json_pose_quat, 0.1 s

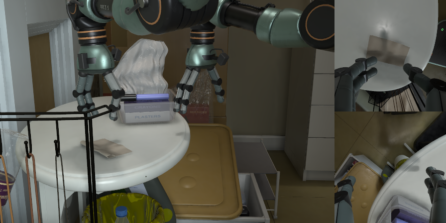R 559 -155 722, 0 0 -100, 0 100 0, 126, tips 0 -75 146, 12 74 147, -12 74 147. L 602 114 736, -8 -4 -100, -97 -24 8, 48, tips 0 33 145, 12 -32 147, -12 -32 147. Camera -133 576 973, 72 -64 -27, -67 -75 0
{"right": {"position": [0.559, -0.155, 0.722], "rotation": [0.001, 0.000, -1.000, 0.000], "gripper": 0.126, "thumb": [0.000, -0.075, 0.146], "index": [0.012, 0.074, 0.147], "middle": [-0.012, 0.074, 0.147]}, "left": {"position": [0.602, 0.114, 0.736], "rotation": [0.038, 0.787, -0.616, -0.019], "gripper": 0.048, "thumb": [0.000, 0.033, 0.145], "index": [0.012, -0.032, 0.147], "middle": [-0.012, -0.032, 0.147]}}

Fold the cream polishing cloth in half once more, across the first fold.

{"left": {"position": [0.601, 0.111, 0.743], "rotation": [0.015, 0.713, -0.701, -0.002], "thumb": [0.000, 0.032, 0.145]}}
